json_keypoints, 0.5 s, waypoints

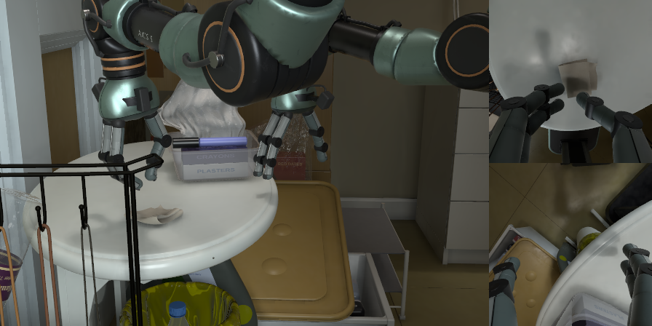R 559 -155 700, 0 0 -100, 0 100 0, 126, tips 0 -75 146, 12 74 147, -12 74 147. L 596 131 726, 0 -11 -99, 2 -99 11, 14, tips 0 16 146, 12 -16 147, -12 -15 147. Camera -133 576 973, 72 -64 -27, -67 -75 0
{"right": {"points": [559.5, -154.4, 820.0, 559.3, -227.6, 700.0, 559.2, -81.5, 699.9], "thumb": [0.0, -74.9, 145.6], "index": [11.5, 73.6, 146.7], "middle": [-11.5, 73.6, 146.7]}, "left": {"points": [596.3, 144.8, 844.9, 596.4, 114.2, 727.6, 595.9, 148.5, 723.8], "thumb": [0.0, 16.1, 145.5], "index": [11.5, -15.6, 147.0], "middle": [-11.5, -15.4, 147.1]}}

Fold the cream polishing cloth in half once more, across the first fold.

{"right": {"points": [559.5, -154.4, 819.7, 559.4, -227.5, 699.7, 559.3, -81.4, 699.7]}, "left": {"points": [614.4, 93.5, 819.3, 614.8, 87.7, 698.9, 614.2, 110.2, 699.9], "thumb": [0.0, 10.6, 144.0], "index": [11.5, -10.3, 145.3], "middle": [-11.5, -10.1, 145.4]}}
